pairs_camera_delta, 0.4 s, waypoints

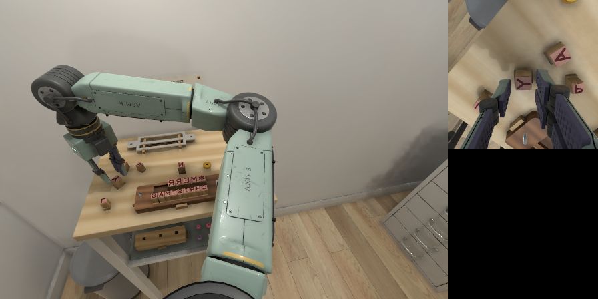R -306 63 551, 0 73 68, 56 -57 60, 30. Base. Camera 477, 0 -73 -68

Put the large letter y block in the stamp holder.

position x=+1 y=+13 z=+12 rotation rx=-0.3 ry=-0.9 rz=-0.8 | base forward=+0 left=+0 turn_left=+0.0
